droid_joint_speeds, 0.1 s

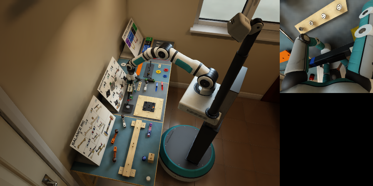R joints 1 69 68 -6 42 -27, 714 -26 16, 2 -7 -100, 86 51 -2, 21, tips 0 -21 132, 109 -36 132, 10 14 132, -9 14 132, -109 -35 132. Torso joints 780. Base. Camera -18 1058 1378, 33 -56 -76, -86 -52 1

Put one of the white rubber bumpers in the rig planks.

[0.00, 0.00, 0.00, 0.00, 0.00, 0.00, 0.96, 0.000, 0.000, 0.000, 0.000, 0.000, 0.000, 0.000, 0.000, 0.000, 0.000, 0.000, 0.000, 0.000, 0.000, 0.000, 0.000, 0.000, 0.000, 0.00]
